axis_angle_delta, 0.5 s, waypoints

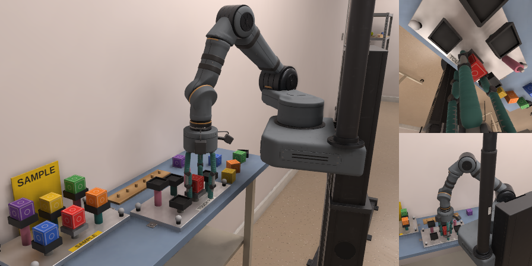R 332 158 49, 0 0 -100, 97 -23 0, 56. Base. Camera 46 1133 543, 27 -92 -29, -96 -28 0

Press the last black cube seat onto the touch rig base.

position: 0.0 0.0 0.1; rotation: 0.89 0.37 -0.28 0.1; gripper: 6.7
base: 0.0 -0.1 0.0
